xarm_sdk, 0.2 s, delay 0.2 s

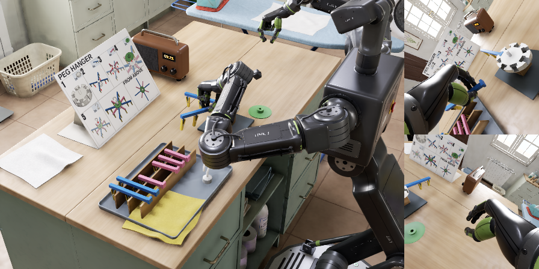R 486 -379 221, 0 26 -97, 99 12 3, 15, tips 15 31 125, 24 62 125, 6 62 125, -10 41 66, -21 39 59. L 492 96 167, 18 15 -97, -91 39 -11, 6, tips 15 -38 123, 23 -59 125, 5 -59 124, -10 -43 56, -22 -42 51. Base. Camera -228 1393 1162, 40 -69 -60, -87 -50 0
right.set_servo_cartesian([486.1, -379.1, 220.6, 178.0, -14.8, 97.4])
right.set_gripper_position(136)
right.move_thumb(15.0, 31.4, 124.6)
right.move_index(23.7, 61.7, 125.4)
right.move_middle(6.2, 62.0, 125.0)
right.move_ring(-9.5, 40.6, 66.0)
right.move_little(-21.4, 39.0, 59.4)
left.set_servo_cartesian([491.6, 95.7, 167.2, -173.3, 11.8, -111.9])
left.set_gripper_position(56)
left.move_thumb(15.1, -37.8, 122.9)
left.move_index(22.8, -59.3, 124.8)
left.move_middle(5.3, -58.8, 124.2)
left.move_ring(-10.1, -42.6, 56.1)
left.move_little(-21.9, -41.6, 51.1)
base.move(0.0, 0.0, 0.0)

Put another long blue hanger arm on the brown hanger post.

right.set_servo_cartesian([486.2, -379.5, 220.4, 178.0, -14.8, 97.4])
right.set_gripper_position(138)
right.move_index(23.7, 61.9, 125.4)
right.move_middle(6.2, 62.2, 125.1)
right.move_ring(-9.5, 40.7, 66.2)
right.move_little(-21.3, 39.0, 59.1)
left.set_servo_cartesian([491.5, 37.5, 163.1, -171.6, 14.5, -97.1])
left.set_gripper_position(0)
left.move_thumb(17.3, -60.1, 113.5)
left.move_index(21.0, -46.7, 120.1)
left.move_middle(5.1, -47.9, 119.2)
left.move_ring(-10.1, -42.6, 56.3)
left.move_little(-21.4, -41.6, 51.2)
base.move(0.0, 0.1, 0.0)
